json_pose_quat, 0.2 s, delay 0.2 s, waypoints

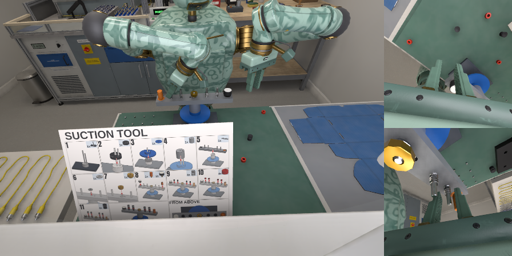R 375 -95 179, -17 -50 -85, 94 -33 1, 25. L 425 201 223, 0 0 -100, 50 -86 1, 25. Base. Camera 986 -5 577, -72 -2 -70, 2 100 -5
{"right": {"position": [0.375, -0.095, 0.179], "rotation": [0.162, 0.786, 0.554, -0.221], "gripper": 0.025}, "left": {"position": [0.425, 0.201, 0.223], "rotation": [0.003, 0.965, 0.261, 0.001], "gripper": 0.025}, "base": [0.000, 0.000, 0.000]}

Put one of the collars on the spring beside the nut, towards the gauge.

{"right": {"position": [0.415, -0.076, 0.199], "rotation": [0.164, 0.787, 0.553, -0.219]}, "left": {"position": [0.486, 0.250, 0.233], "rotation": [0.002, 0.964, 0.267, 0.001]}, "base": [0.000, 0.000, 0.001]}
